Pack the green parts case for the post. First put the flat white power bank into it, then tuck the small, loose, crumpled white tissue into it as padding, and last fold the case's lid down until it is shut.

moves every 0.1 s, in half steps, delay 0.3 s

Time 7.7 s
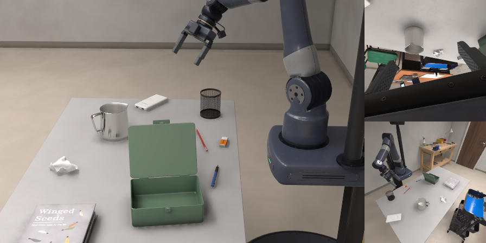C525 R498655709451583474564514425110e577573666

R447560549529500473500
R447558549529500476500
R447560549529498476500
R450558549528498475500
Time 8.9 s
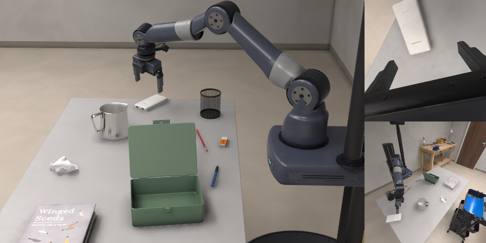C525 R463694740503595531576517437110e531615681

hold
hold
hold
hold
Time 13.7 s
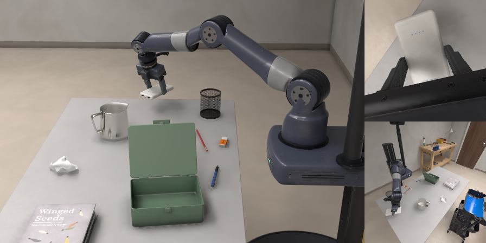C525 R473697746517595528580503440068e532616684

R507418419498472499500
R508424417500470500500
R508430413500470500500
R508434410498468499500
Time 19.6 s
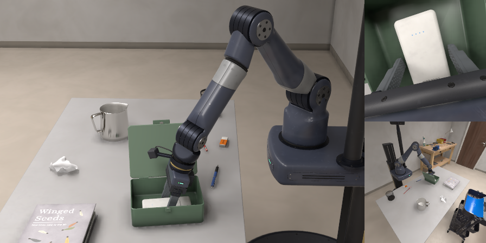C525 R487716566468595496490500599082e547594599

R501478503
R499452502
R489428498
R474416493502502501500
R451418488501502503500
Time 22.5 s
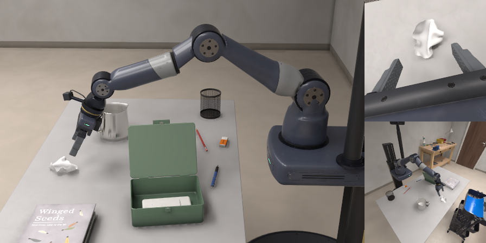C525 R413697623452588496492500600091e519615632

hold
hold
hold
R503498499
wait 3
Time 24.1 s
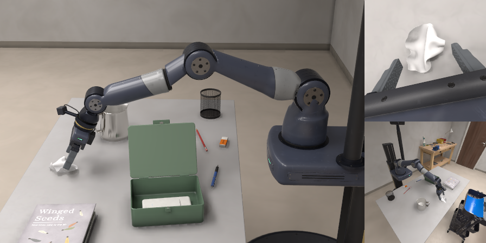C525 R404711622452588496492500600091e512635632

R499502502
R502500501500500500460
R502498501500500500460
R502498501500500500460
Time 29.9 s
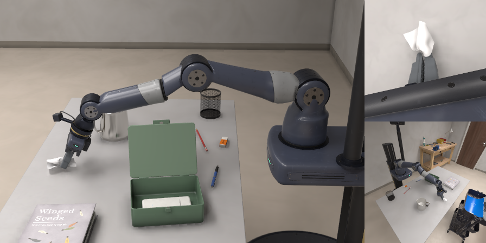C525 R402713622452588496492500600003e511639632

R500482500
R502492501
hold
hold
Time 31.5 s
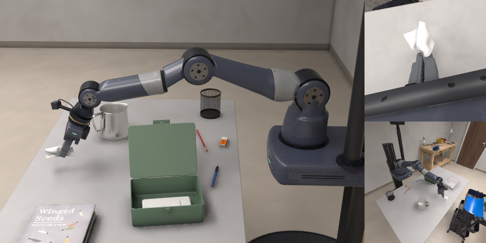C525 R402704622453588496492500600003e512634632

R529468398
R542472401
R555478407
R566482412
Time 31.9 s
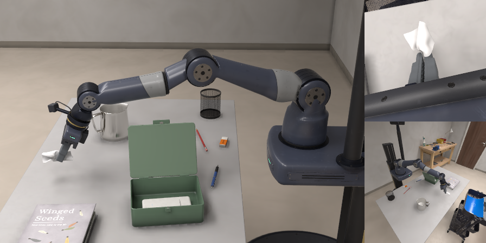C525 R406698601452588496492500600003e515630621

R573486419500496500500
R582490424500492500500
R588494428501486498500
R591496435500480496500
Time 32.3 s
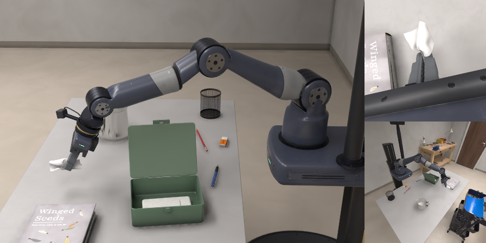C525 R419694581452588496491500600003e522618612

R596496443500476496500
R602498448500474496500
R604498455500472496500
R607498466502472494500
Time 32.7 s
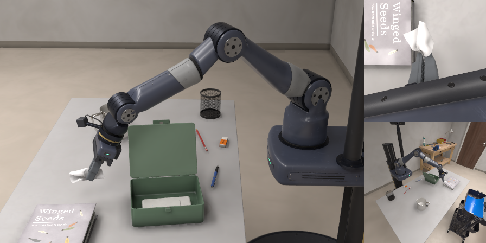C525 R439694567455589490477499597003e533605606

R614498478502470494500
R614498489502472494500
R612498503502476494500
R605498514500480496500
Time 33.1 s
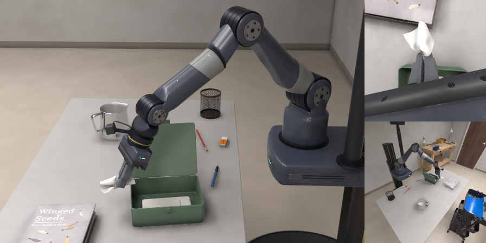C525 R462694559461590482457499590003e544593606

R585498519499484497500
R559498519499490497500
R530498512
hold
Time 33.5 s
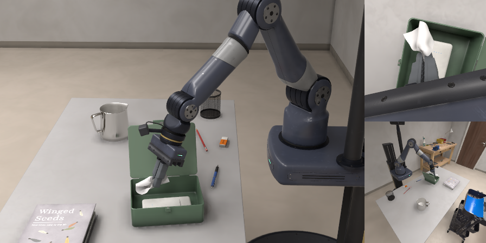C525 R483694560466591477444500583003e553585608

hold
hold
hold
R501522503
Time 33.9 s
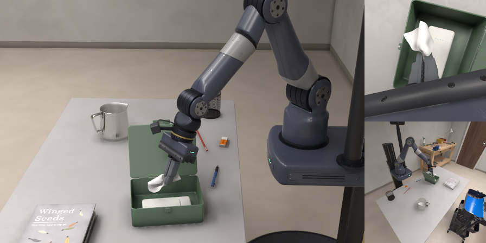C525 R488694562467591476442500581003e557582610

R501546503500502500500
R502564501
R503566502
R503554502
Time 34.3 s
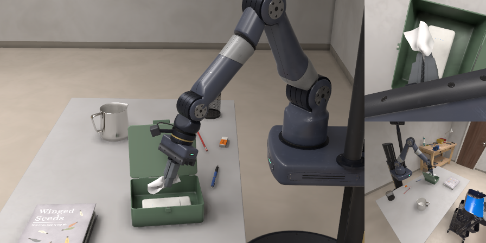C525 R488699562467592477442500582003e555584608

R501536503500500500540
R501518503500500500540
R502504501500500500538
R502498501
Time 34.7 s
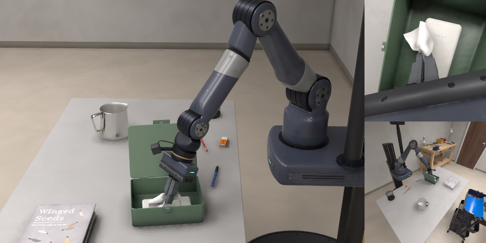C525 R488711562467592477443500582006e549590604

hold
hold
hold
hold
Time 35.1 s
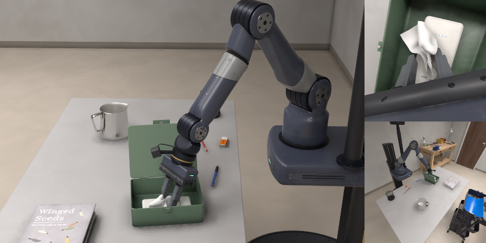C525 R488712562467592477443500582042e548591604

hold
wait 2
R502476501
R503448502499502502500
R510422504499506502500
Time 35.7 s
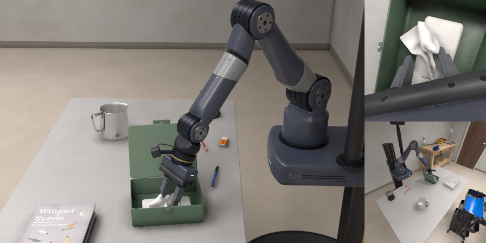C525 R488712562467592477443500582044e548591604

R519406503498510503500
R528396504497514505500
R535396505497516505506
R541398510498520506500
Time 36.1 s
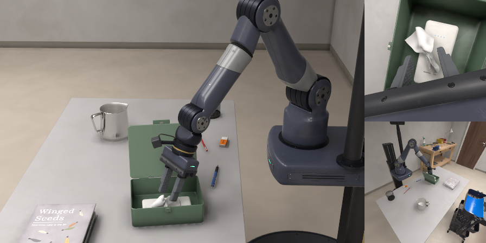C525 R489702562466591477444500583044e554585607

R547402516497522508511
R553414532497524508500
R560428550497524508500
R563450569496524510500
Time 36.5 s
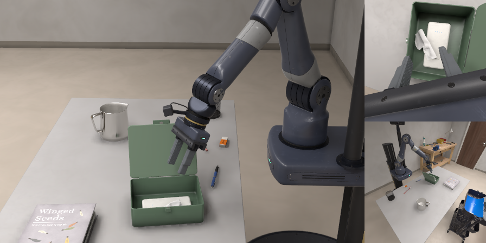C525 R498677563459589480457500590054e575572618

R562470582497524508500
R558488591497522508500
R549502598497522508500
R527518600498520506500
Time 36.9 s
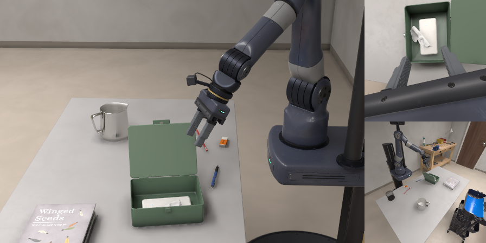C525 R511664575450586486474501596057e593567633

R505528596500516504500
R485530571501512503500
R477526544
R482516521502504501500
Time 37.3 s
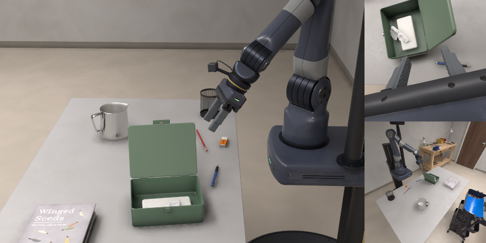C525 R519665596444583492489502599057e604566643

hold
R500500500500500500500
hold
hold
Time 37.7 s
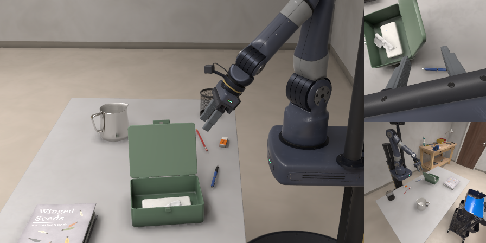C525 R515670605443582495493501600057e602566641

hold
hold
R499500502
R497500501
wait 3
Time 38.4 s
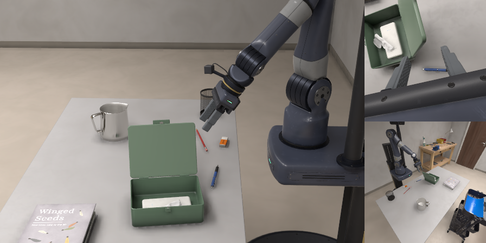C525 R515670604443582495493501600057e602566640

R486516500
R470532495
R460544489
R462544485500498500500
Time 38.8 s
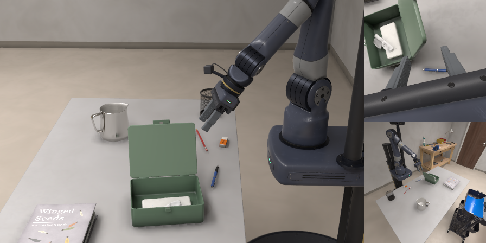C525 R514671604443582495493501600057e600566639

R476528478504490500500
R494508468511484502500
R505494463513480501500
R507488459513478501500
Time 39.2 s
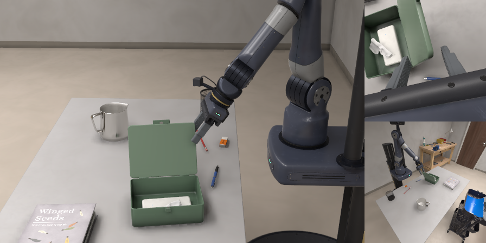C525 R506680600443582495490500600057e586567631

R506488457516476501500
R508492450518474502500
R509496449518474502500
R508500446518472502500
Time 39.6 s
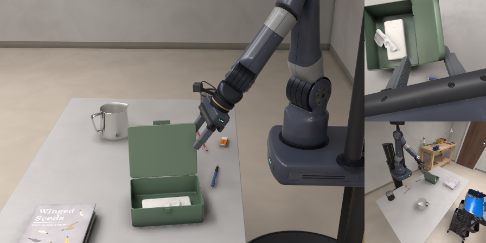C525 R507678591443582495474488596057e586568629

R506508447521472501500
R499514450521472501500
R490522453518472502500
R485528457516472501500
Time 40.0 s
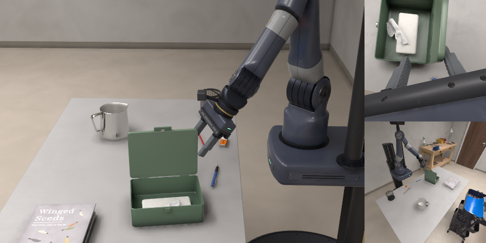C525 R509678580443582495456474586057e583569623

R487532461516474501500
R493530467516476501500
R498528473513480501500
R501524479511482502500
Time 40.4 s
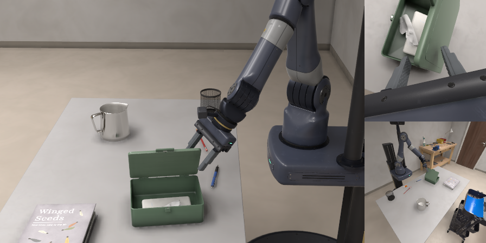C525 R507684569443582495440463571057e577573614

R501524484509484501500
R500522486509486501500
R500520488509488501500
R501516491509488501500
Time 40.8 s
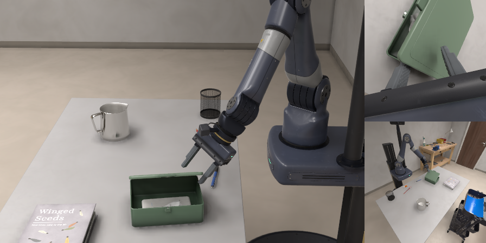C525 R506690565443582495432456559057e574576608

R504512493507488500500
R507508493504490500500
R508504495506490502500
R509504496506492502500
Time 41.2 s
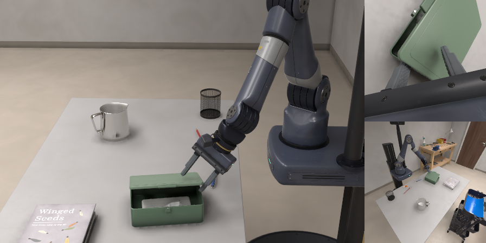C525 R506694562443582495427452548057e571579603

R514504497504494500500
R518506497503496499500
R522506502
R524508503
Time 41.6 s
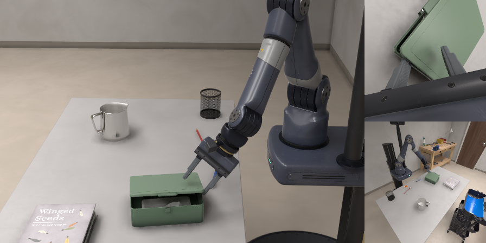C525 R509696560443582495424449541057e571579602

R515516502
R506524502
R501526503
R501524503
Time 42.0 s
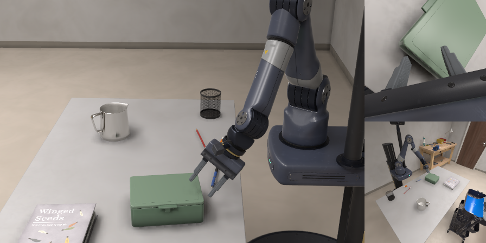C525 R513698560443582495424449540057e572579600

R501514503
hold
hold
hold
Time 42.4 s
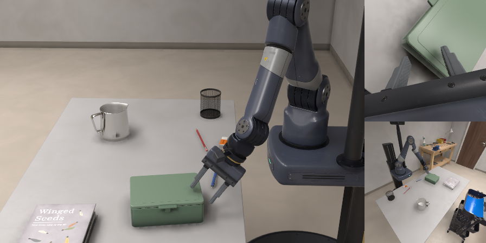C525 R513703560443582495424449540057e570582597

R506480502499500497500
R513458501500500496540
R521436504502500489540
R527422506502500485540
R530414505502500482534
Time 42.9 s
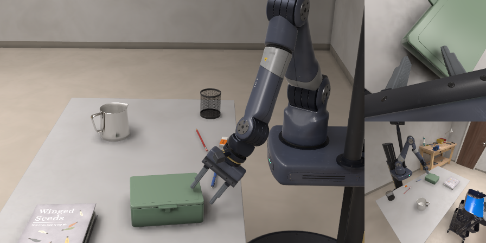C525 R514700560444583495423450540057e573579600

R529416502502500482500
R522434502501500487500
R515454502500500493500
R508476503
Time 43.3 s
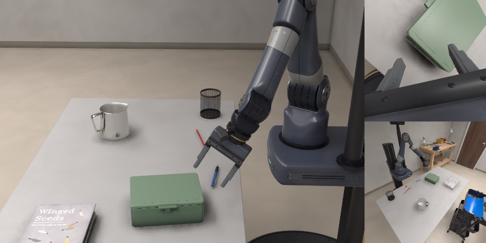C525 R520683561453588496418458540089e582572614

hold
hold
hold
hold
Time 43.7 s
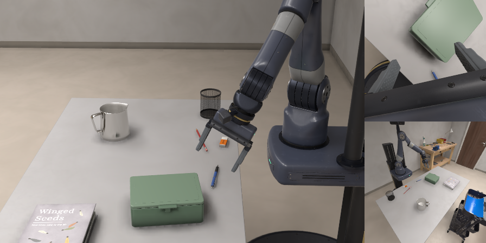C525 R523675561458590496416462539100e585570618

hold
hold
hold
hold
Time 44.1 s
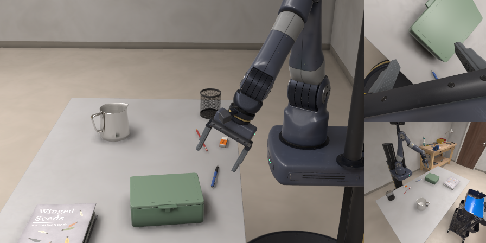C525 R523675561457590496416462539100e585570618

hold
hold
hold
hold
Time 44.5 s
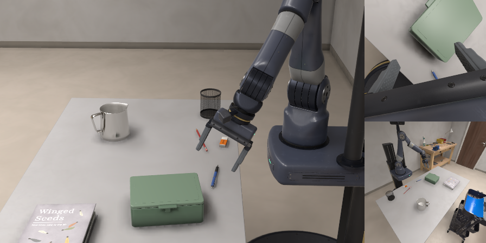C525 R523675561457590496416462539100e585570618

done
